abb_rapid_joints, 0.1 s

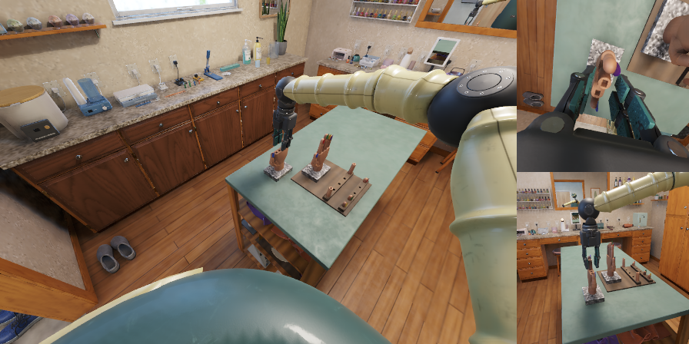R joints 112 -18 64 66 -56 -70 -101, 693 404 181, 1 2 -100, -11 -99 -2, 34. Torso joints 654. Base. Camera 112 52 684, 54 45 -72, 64 -77 0
MoveAbsJ [111.7,-17.7,64.1,65.9,-56.3,-70.4,-100.7], vmax, fine, tool0;
g_MoveTo 33.8;
Set_torso [654.3];
Set_base [0.0,0.0,0.0];

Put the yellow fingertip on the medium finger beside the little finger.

MoveAbsJ [112.4,-17.5,64.5,66.1,-55.9,-70.9,-100.7], vmax, fine, tool0;
Set_base [0.1,0.0,0.0];
